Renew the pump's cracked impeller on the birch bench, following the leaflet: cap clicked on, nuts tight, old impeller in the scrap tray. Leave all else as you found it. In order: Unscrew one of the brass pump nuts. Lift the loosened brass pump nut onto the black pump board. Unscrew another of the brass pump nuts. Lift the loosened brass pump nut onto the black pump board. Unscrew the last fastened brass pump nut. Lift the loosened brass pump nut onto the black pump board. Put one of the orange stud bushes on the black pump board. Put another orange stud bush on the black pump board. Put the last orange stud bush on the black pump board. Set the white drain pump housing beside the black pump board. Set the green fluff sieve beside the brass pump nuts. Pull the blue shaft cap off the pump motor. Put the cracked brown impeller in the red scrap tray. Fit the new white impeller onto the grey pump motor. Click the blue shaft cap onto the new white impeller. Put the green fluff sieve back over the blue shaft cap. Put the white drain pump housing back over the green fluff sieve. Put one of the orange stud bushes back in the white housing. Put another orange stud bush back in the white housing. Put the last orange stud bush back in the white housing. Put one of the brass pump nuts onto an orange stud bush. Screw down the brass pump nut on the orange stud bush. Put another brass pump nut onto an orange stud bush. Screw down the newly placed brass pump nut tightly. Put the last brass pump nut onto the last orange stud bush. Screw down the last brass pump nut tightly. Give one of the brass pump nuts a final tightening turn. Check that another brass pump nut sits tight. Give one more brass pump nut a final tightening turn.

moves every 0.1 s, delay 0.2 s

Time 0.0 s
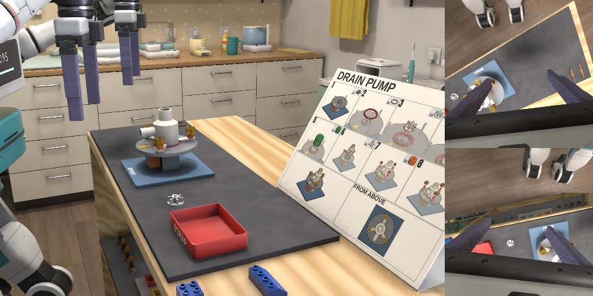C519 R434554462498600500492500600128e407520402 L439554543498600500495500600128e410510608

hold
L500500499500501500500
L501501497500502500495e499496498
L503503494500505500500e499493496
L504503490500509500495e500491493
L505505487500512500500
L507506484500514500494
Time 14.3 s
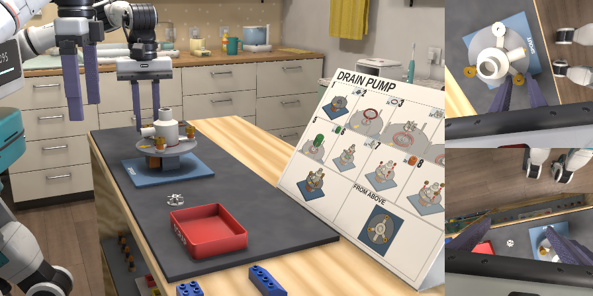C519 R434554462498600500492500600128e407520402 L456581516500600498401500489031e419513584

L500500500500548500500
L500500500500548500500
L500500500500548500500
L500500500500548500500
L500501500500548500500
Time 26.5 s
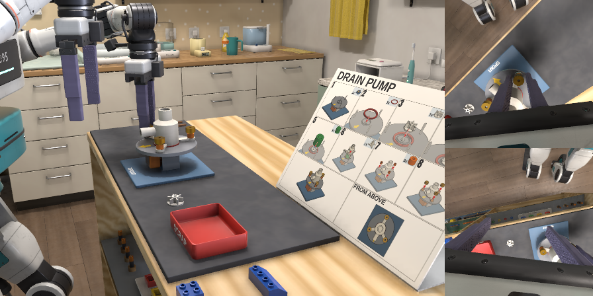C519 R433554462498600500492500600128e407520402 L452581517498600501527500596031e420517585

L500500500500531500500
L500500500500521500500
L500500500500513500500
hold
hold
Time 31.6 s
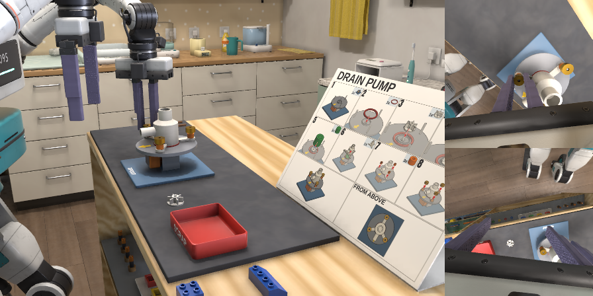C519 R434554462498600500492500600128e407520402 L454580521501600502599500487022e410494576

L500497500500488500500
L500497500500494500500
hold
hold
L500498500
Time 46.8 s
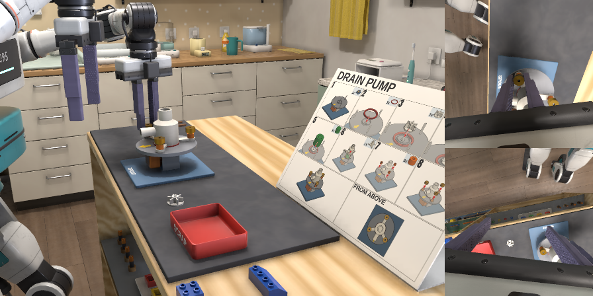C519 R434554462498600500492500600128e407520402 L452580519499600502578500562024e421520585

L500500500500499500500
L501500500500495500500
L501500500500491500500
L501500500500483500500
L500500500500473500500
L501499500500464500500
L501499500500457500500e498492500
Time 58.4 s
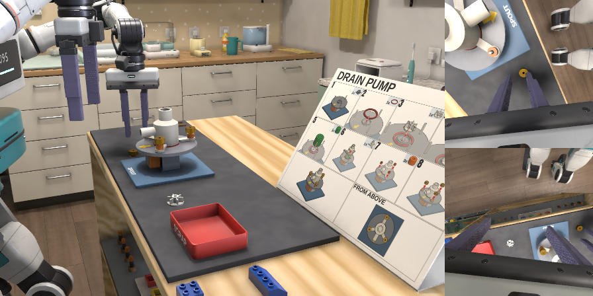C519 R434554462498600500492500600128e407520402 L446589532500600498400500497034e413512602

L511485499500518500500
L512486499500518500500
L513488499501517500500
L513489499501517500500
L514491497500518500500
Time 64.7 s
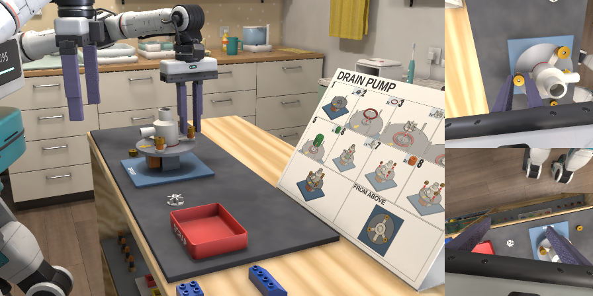C519 R434554462498600500492500600128e407520402 L484581513501600498416500445024e420522557

L499500500500452500500
L499500500500452500500
L499500500500452500500
L500500500500452500500
L500500500500452500500
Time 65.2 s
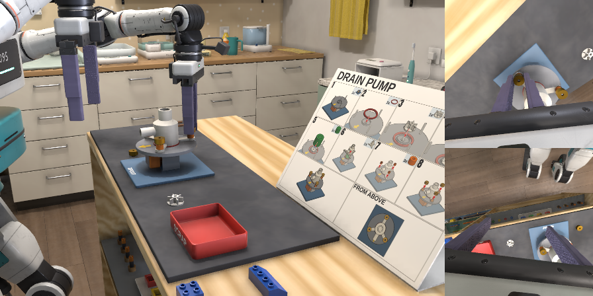C519 R434554462498600500492500600128e407520402 L484581516502600500493500400024e420520557

L500500500500452500500
L500500499500452500500
L500500499500452500500
L500500499500452500500
L500500499500452500500
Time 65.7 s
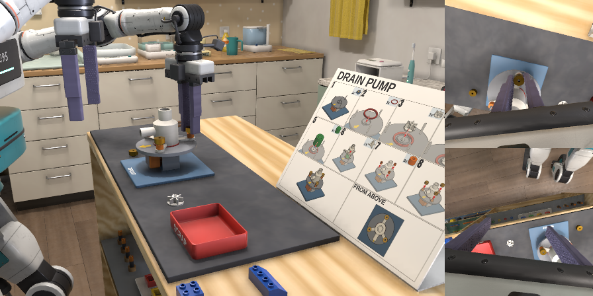C519 R433554462498600500492500600128e407520402 L482581517502600502576500435024e420520557

L500500499500452500500
L500499499500453500500
L500499499500457500500
L500499499500463500500
L501499499500473500500
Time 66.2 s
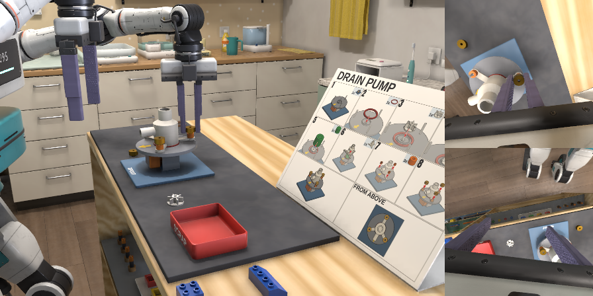C519 R433554462498600500492500600128e407520402 L479581517500600502598500521024e420519557

L501500499500483500500
L501500499500492500500
hold
hold
L501500499500500500515
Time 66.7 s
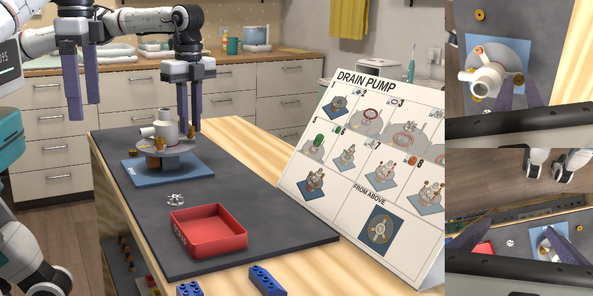C519 R433554462499600500492500600128e407520402 L479581516499600502579500561024e419519556

L501500499500500500507
hold
hold
hold
hold
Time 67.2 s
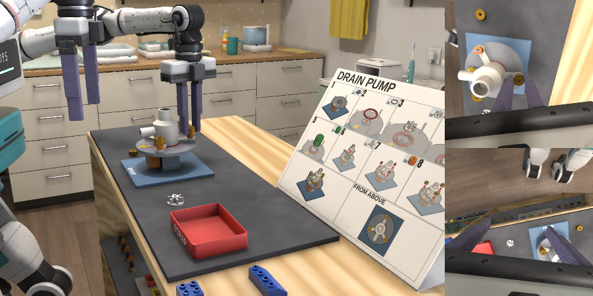C519 R433554462499600500492500600128e407520402 L479581516499600502578500562031e419519556

L499500500500502500500
L499500500500506500500
L500499501500514500500
L500499501500522500500
L500500500500531500500
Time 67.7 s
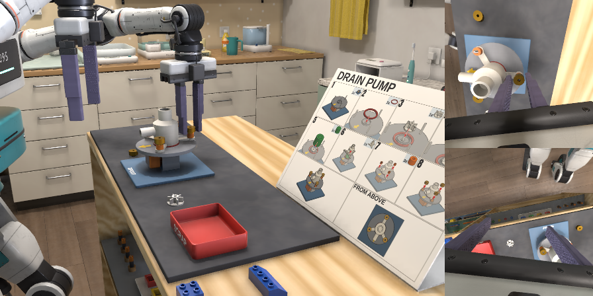C519 R434554462498600500492500600128e407520402 L479581516499600502583500556031e419519556

L500501500500540500500
L500501500500545500500
L500500500500547500500
L501500500500547500500
L501500500500548500500
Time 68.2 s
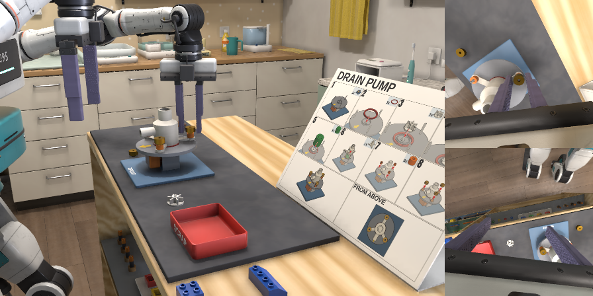C519 R434554462498600500492500600128e407520402 L480581517500600502599500488031e420519557

L500500499500548500500
L500500500500548500500
L500500500500548500500
L500500500500548500500
L500500500500548500500
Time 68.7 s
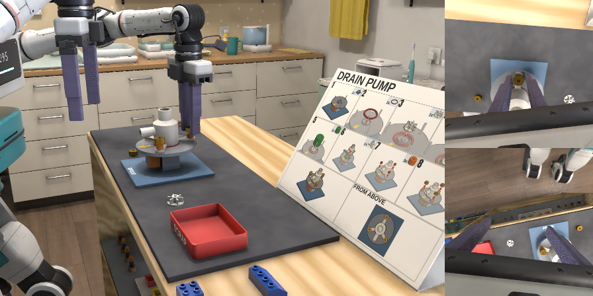C519 R433554462498600500492500600128e407520402 L483581517502600501551500414031e420520556

L500500501500548500500
L500500501500548500500
L500500500500548500500
L500500499500548500500
L500500499500548500500
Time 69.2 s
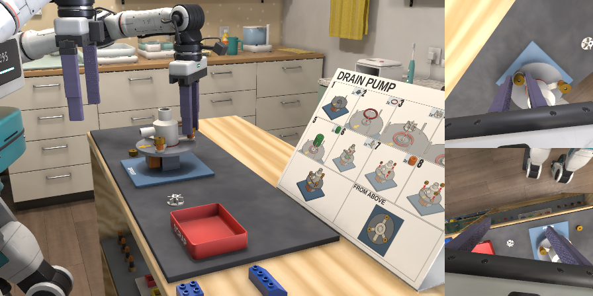C519 R434554462498600500492500600128e407520402 L484581515502600499461500408031e420521557

L500500500500548500500
L501500501500548500500
L501501500500548500500
L500501499500548501500
L500500499500548501500
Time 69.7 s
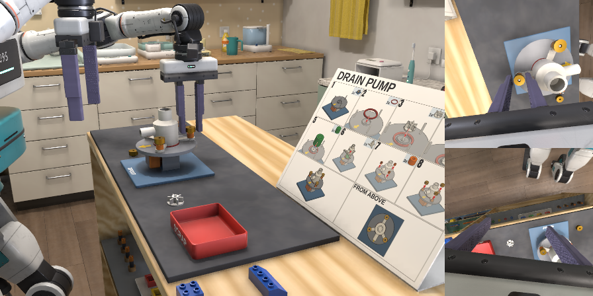C519 R434554462498600500492500600128e407520402 L484581513501600498403500476031e420521557

L500499500500548500500
L500500500500549500500
L500500500500548500500
L500500500500548500500
L500500501500548500500
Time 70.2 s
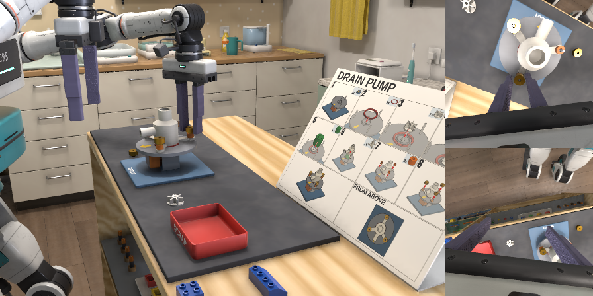C519 R433554462498600500492500600128e407520402 L481581512498600498423500563031e420522556

L500500500500548500500
L500499499500547500500
L499500499500542500500
L499500500500534500500
L500500501500525500500
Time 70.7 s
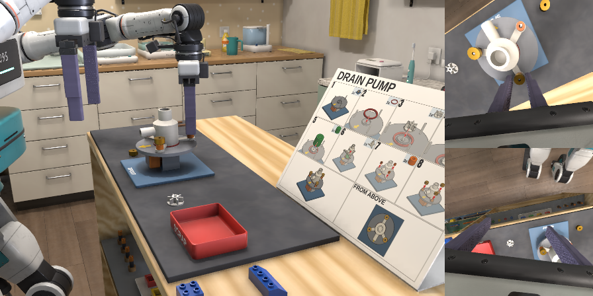C519 R434554462498600500492500600128e407520402 L479581513498600500502500600031e420523557

L500500501500517500500
L500500500500509500500
L500500500500503500500
hold
hold
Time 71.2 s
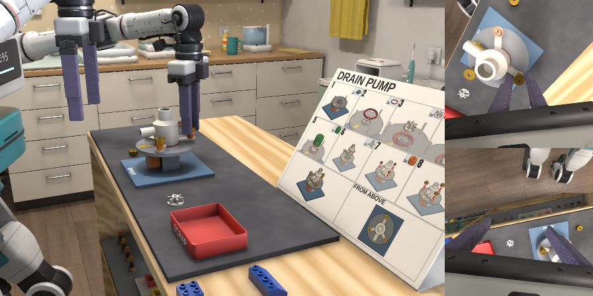C519 R434554462498600500492500600128e407520402 L479581514498600501537500593031e421523558

L500500500500500500469
hold
hold
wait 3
L500500500500498500500
L500500499500494500500
